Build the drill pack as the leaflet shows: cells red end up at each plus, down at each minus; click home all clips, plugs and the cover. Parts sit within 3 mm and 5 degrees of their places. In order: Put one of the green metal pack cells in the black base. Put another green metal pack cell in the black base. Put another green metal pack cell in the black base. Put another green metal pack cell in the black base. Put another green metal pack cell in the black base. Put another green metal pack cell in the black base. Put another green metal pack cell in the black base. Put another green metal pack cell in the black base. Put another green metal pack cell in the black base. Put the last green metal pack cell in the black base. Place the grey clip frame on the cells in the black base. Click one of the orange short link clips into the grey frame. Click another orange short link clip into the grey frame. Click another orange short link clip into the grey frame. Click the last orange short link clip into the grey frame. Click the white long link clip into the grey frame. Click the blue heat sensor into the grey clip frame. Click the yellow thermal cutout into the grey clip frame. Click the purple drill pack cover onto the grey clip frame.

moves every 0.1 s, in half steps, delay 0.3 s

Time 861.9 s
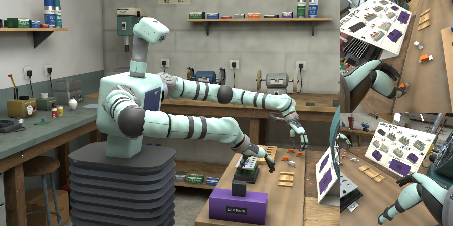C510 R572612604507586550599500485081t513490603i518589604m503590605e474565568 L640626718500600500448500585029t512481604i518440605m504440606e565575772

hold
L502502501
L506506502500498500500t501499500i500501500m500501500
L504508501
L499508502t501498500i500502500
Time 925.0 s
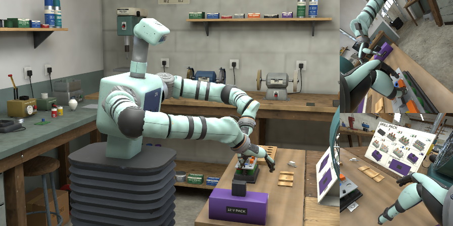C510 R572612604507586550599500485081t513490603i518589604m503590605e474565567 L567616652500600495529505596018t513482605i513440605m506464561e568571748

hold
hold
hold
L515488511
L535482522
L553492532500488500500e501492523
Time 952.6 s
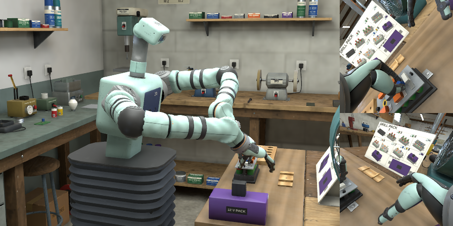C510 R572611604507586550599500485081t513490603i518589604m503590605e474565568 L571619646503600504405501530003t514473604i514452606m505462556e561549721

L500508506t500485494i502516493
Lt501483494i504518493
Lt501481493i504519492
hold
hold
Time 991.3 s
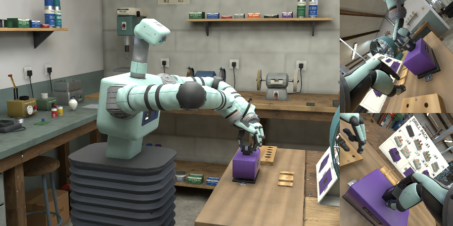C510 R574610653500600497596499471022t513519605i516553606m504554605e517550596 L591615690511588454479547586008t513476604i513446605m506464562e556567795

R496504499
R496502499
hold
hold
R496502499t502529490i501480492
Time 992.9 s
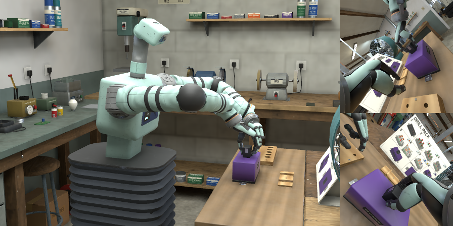C510 R575613654500600497596499471022t513519605i516553606m504554604e517552597 L591615690511588454479547586008t513476604i513446605m506464562e556567794

R495504496
R497502497
R497500497
R495498496
R497496497
R497494497
hold
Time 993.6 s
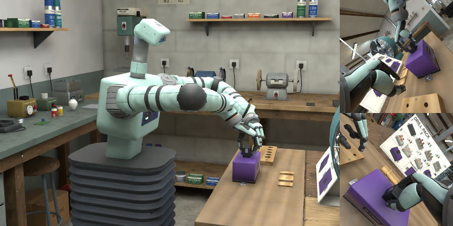C510 R575612654500600497596499471022t513519605i516553606m504554604e517552597 L591615690511588454479547586008t513476604i513446605m506464562e556567795

R497494497
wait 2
R497496497
R497498497t501523493i501485495m500494498
Rt500508499i500495499m500498500
R497498497t500499500i500501500m500501500
Rt500499500i499501500m500501500
Rt500498500i499502500m500502500
Rt500498500i499502500m500502500
R496498499t499496499i500507499m500506499
Rt499492499i501512499m500511500
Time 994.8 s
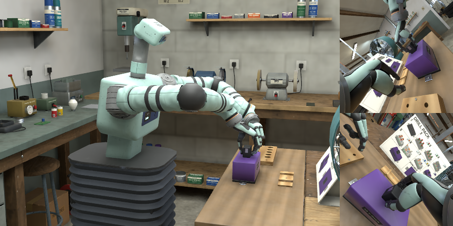C510 R575612653500600497596499471026t514517605i516555606m504555605e517552596 L591615690511588454479547586008t513476604i513446605m506464562e556567795

Rt499491499i501514499m500513500
Rt500494500i502510500
Rt500498500m499505500
Ri501501500
hold
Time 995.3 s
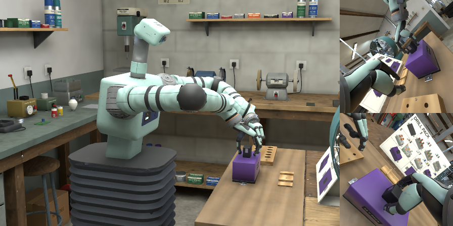C510 R574612653500600497596499471046t513509604i516568605m504567605e517552596 L591615689511588454479547586008t513476604i513446605m506464562e556567795

hold
R498484499m500501500 L494490506t500503500i500497500
R497468501t500498500i500502500m500503500 L491484516
R497452501t500495500i500505500m500506500 L487482519t500508500i500491500
R494442498t500498500i500502500m500502500 L489482520t500502500i500497500
R480442483t500494500i500506500m500506500e477476480 L491480516t500506500i500493500
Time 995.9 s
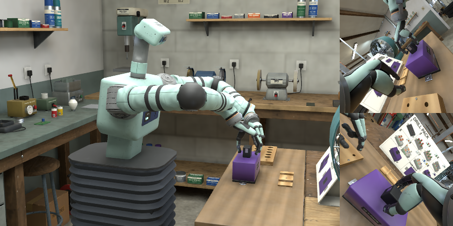C510 R575610653500600497596499471050t513508604i518570605m503570605e517551596 L591614691511588454479547586010t513477604i513445605m506464562e556567795

R464448467t500498500i500502500m500501500 L491480516t500502500i500499500
R456466456502500501500t500493500i500507500m500507500 L491480516t500508500i500493500
R454484453502502501500t500498500i500501500m500501500 L491484516t500502500i500499500
R456490454502502501500t500494500i500506500m500507500 L491482516t500507500i500494500
R457490457502502501500t500498500i500502500m500502500 L492482516t500502500i500499500
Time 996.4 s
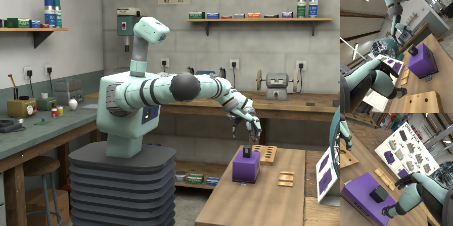C510 R570597649500600497596499471061t513503604i518576605m503576605e512543592 L589609696511588454479547586020t513483605i513438605m506464562e552564800

R457490457502504501500t500493500i500507500m500507500 L491482516t500507500i500493500
R459490459502504501500t500492499i500507499m500508500 L491482516t500511500i500489500
R475494475502502501500i500507499 L494488511t500516500i500484500
L497494503t500518499i500485500
Lt500514498i500488498
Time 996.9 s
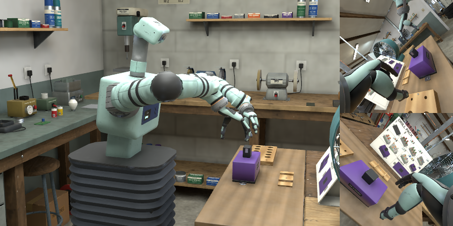C510 R558594637501600500595499469076t513495604i518584605m503583605e498541581 L587605701511588454479547586030t512490605i513431605m506464562e548562805

Li500493498
hold
R496496501 Lt500501500
hold
R496496501
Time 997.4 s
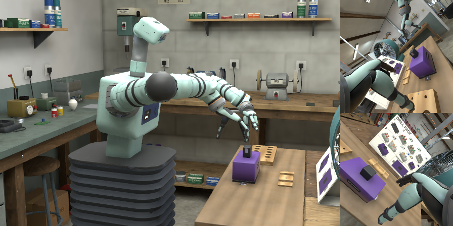C510 R556594635500600500595500468081t513490603i518589604m503589605e494541578 L587605702511588454479547586059t512510603i513414605m506464562e547562806

hold
hold
hold
hold
hold
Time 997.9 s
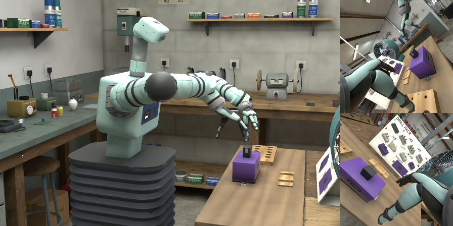C510 R556594635500600500595500468081t513490603i518589604m503589605e494541578 L587605702511588454479547586060t512511603i513413605m506464562e547562806

hold
hold
hold
hold
hold
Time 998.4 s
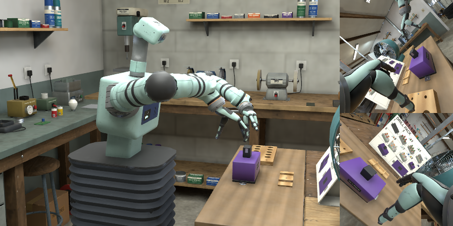C510 R556594635500600500595500468081t513490603i518589604m503589605e494541578 L587605702511588454479547586060t512511603i513413605m506464562e547562806

done
